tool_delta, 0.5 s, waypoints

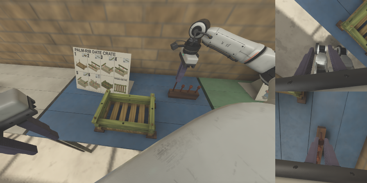R 248 366 432, 0 100 0, 11 0 99, 16. L -271 294 67, 0 100 0, 72 -1 69, 42. Base. Camera 1332, 0 75 67, 100 0 0

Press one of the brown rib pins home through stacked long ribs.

R500500489500500500484 B500500500
